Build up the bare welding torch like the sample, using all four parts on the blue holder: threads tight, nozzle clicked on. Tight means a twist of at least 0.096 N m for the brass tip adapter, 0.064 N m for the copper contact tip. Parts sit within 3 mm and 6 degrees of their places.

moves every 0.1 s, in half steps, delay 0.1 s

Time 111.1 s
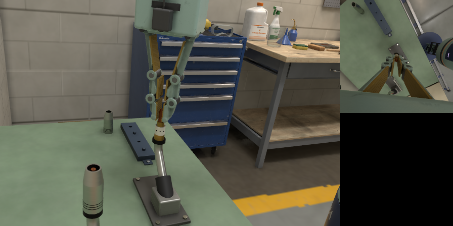C523 R502564402500600500592500461010e557376388

R498500500500580500500
R498500500500578500500
R498500500500578500500
R498500500500580502500
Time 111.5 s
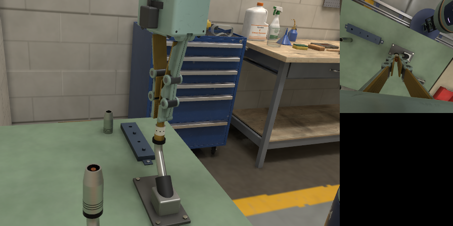C523 R502564402501600500553499415010e557376388

R498500500500580500500
R498500500500578500500
R498500500500580500500
R498500500500580502500
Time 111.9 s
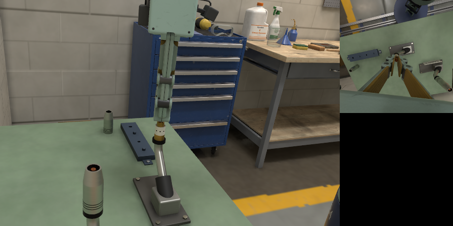C523 R502564402501600500494500400010e557376388

R498500500500578500500
R498500500500578500500
R498500502500580500500
R498500502500580502500
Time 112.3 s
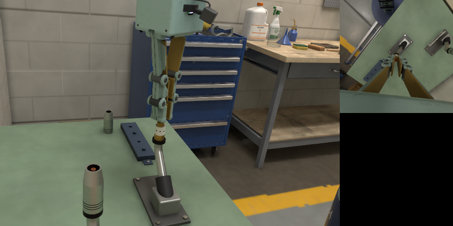C523 R502564402501600500438500422010e557376388

R498500502502578500500
R498500502502580500500
R498500502500580500500
R498500502500578502500
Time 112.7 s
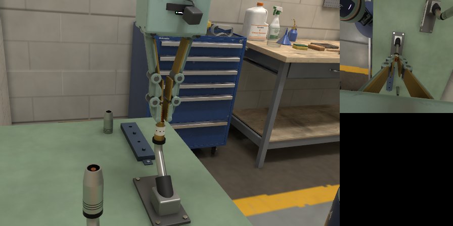C523 R501564402501600500404501473010e557376388

R498500502500580500500
R498500502502580500500
R500500502502578500500
R500500502502578502500
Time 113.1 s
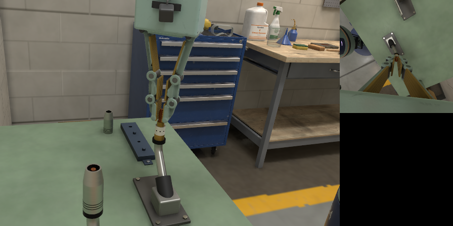C523 R501564402501600500406501534010e556376388

R500500502500580502500
R500500502500580500500
R500500502500578500500
R500500502500578500500
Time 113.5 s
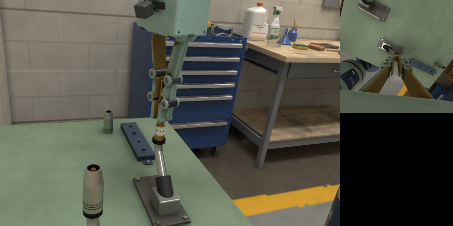C523 R501564402500600500437500577010e557376388

R500500502500580500500
R500500500500570500510
R500500500500540500509
R500500500500504500500
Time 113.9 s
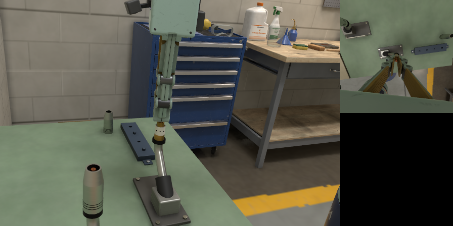C523 R501564402500600500498500600010e557376388

R500500500500462500500
R502500500500432500500
R500500500500420500500
R500500500500420500500
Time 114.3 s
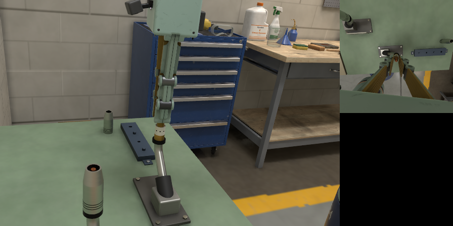C523 R501564402500600500476500597019e557376388

R500500500500420500500
R500500500500420500500
R500500500500420500500
R500500500500422500500
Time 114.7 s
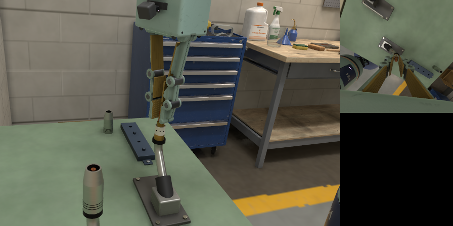C523 R501564402500600500424500565019e557376388

R500500500500422500500
R500500500500420500500
R500500500500420500500
R500500500500422500500
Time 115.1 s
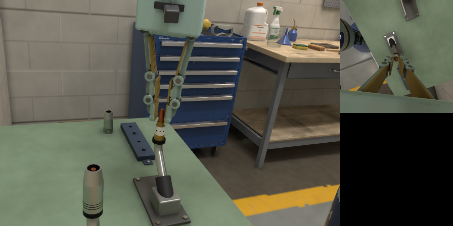C523 R501564402500600500400500509019e557376388

R500500500500422500500
R500500500500420500500
R500500500500420500500
R500500500500422500500
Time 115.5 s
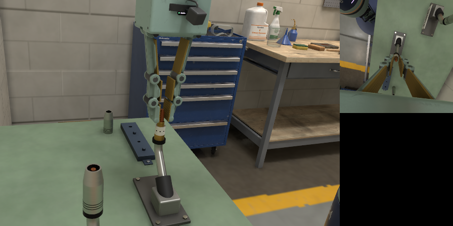C523 R501564402500600500410500456019e557376388

R500500502500422500500
R500500502500420500500
R500500500500420500500
R500500498500420500500
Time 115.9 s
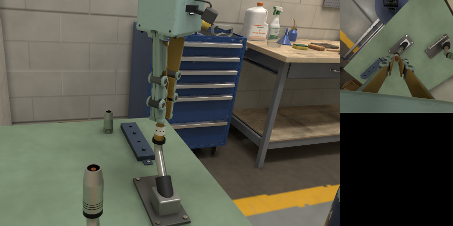C523 R501564402500600500459500409019e557376388

R500500500500420500500
R500500500500422500500
R500500500500422500500
R500500500500422500500
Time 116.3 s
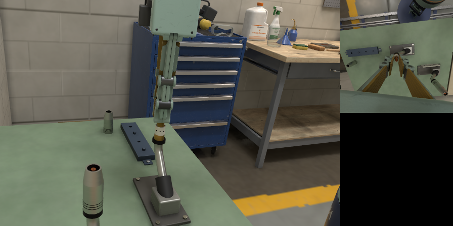C523 R501564402500600500519500402019e557376388

R500500500500420500500
R500500500500420500500
R500500500500422500500
R500500500500420500500
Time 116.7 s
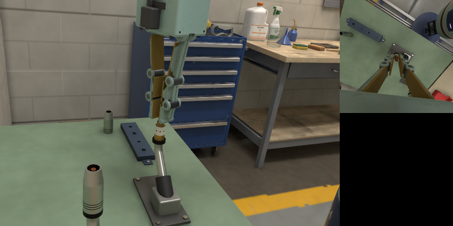C523 R501564402500600500567499426019e556376388

R500500500500420500500
R500500500500422502500
R500500500500422502500
R500500500500420500500
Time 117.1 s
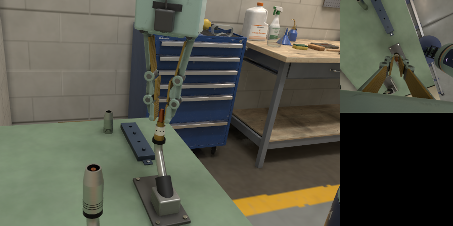C523 R501564402500600500599500486019e556376388

R500500500500420500500
R500500500500420500500
R502500500500422500500
R500500500500422500500
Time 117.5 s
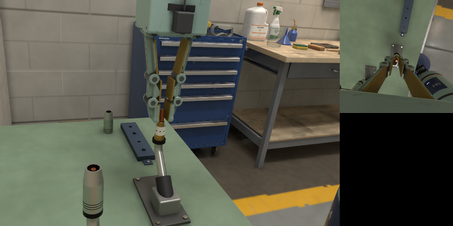C523 R501564402500600500589500546019e557376388

R500500500500422500500
R500500500500434500481
R500500500500466500500
R500500500500490500500
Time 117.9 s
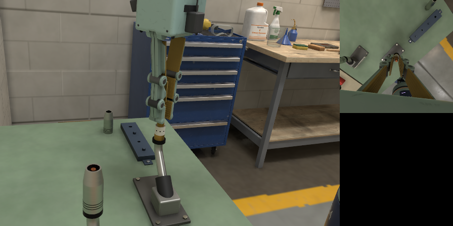C523 R501564402500600500550500587019e557376388

hold
R500500500500500500500
hold
hold
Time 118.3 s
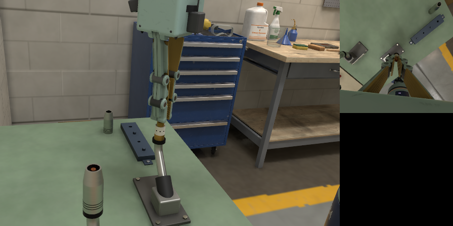C523 R501564402500600500546500589010e557376388

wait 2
R500500500500534500500
R500500500500568500500
R500500500500580500500
R500500500500580500500
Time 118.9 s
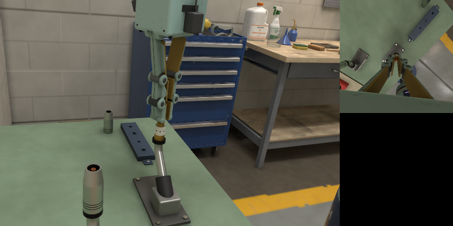C523 R501564402500600500567500574010e557376388

R500500500500580500500
R500500500500580500500
R500500500500578500500
R500500500500578500500
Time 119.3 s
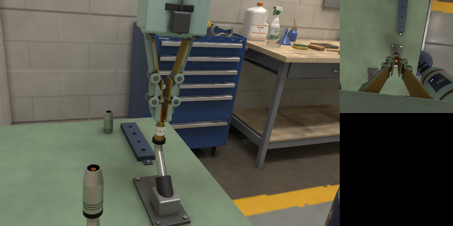C523 R501564402500600500598500521010e557376388

R500500500500580500500
R498500500500580500500
R498500500500578500500
R498500500500578500500
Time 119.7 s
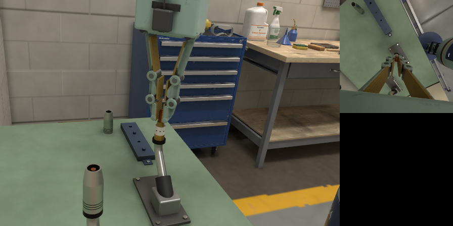C523 R501564402500600500592500461010e557376388

R498500500500580500500
R498500500500580500500
R498500500500578500500
R498500500500578500500
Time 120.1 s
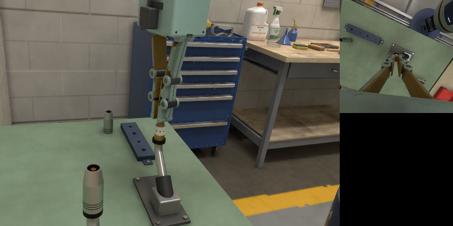C523 R502564402500600500552500415010e556376388

R498500500500580500500
R498500500500580500500
R498500500500578500500
R498500500500578502500
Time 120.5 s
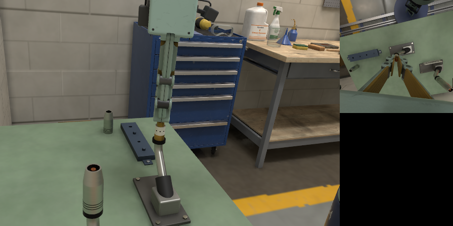C523 R502564402500600500494500400010e556376388

R498500500500580502500
R498500500500580500500
R498500500500580500500
R498500500500580500500
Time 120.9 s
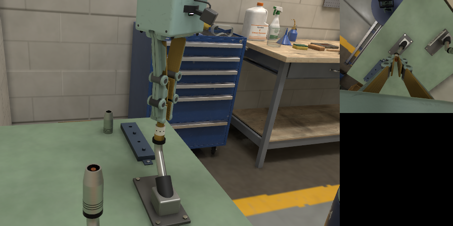C523 R501564402500600500437500422010e556376388

R498500502500578502500
R498500502500578500500
R498500500500580500500
R498500500500580500500
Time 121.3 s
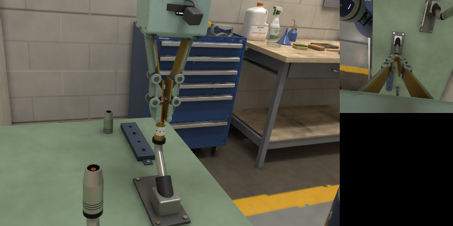C523 R501564402500600500406500465010e556376388

R500500502500578502500
R500500502500580500500
R498500500502580500500
R500500500502578500500
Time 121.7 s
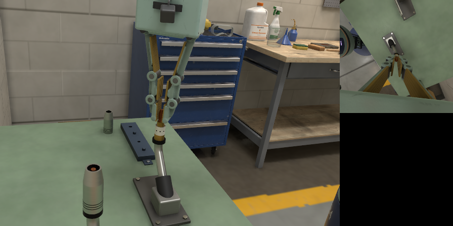C523 R501564402500600499406500534010e556376388

R500500502500578500500
R500500502498580500500
R500500500500580500500
R500500500502578500500
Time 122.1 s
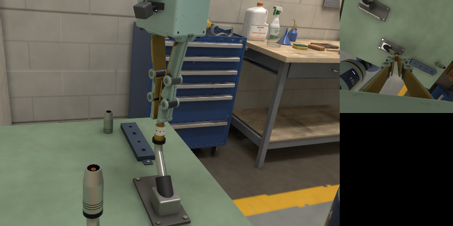C523 R501564402500600499443501582010e556376388

R500500500500578500500
R500500502500570500510
R500500500500542500509
R500500500500506500500
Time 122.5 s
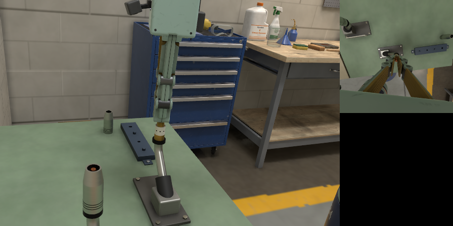C523 R501565402500600500497500600010e556376388

R500500500500462500500
R500500500500432500500
R500500500500422500500
R500500500500422500500
